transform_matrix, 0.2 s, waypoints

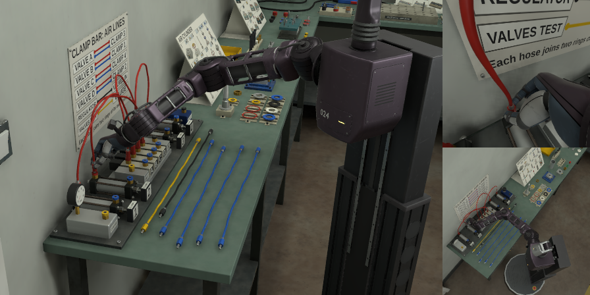R 579 -471 100, 62 4 -79, -6 -99 -9, 7, tips 15 26 104, 14 52 105, 5 38 52, -8 35 47, -17 32 45. Base. Camera 1131 990 924, -50 -74 -45, -84 55 3
matrix: 0.784 -0.056 0.618 0.579 -0.102 -0.994 0.039 -0.471 0.612 -0.093 -0.785 0.100; gripper: 0.007; thumb: 0.015 0.026 0.104; index: 0.014 0.052 0.105; middle: 0.005 0.038 0.052; ring: -0.008 0.035 0.047; little: -0.017 0.032 0.045
base: 0.000 0.000 0.000

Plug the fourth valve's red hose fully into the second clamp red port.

matrix: 0.851 -0.027 0.525 0.579 -0.033 -0.999 0.002 -0.472 0.524 -0.019 -0.851 0.106; gripper: 0.006; index: 0.014 0.051 0.105; middle: 0.005 0.038 0.053; ring: -0.008 0.034 0.048; little: -0.017 0.032 0.046
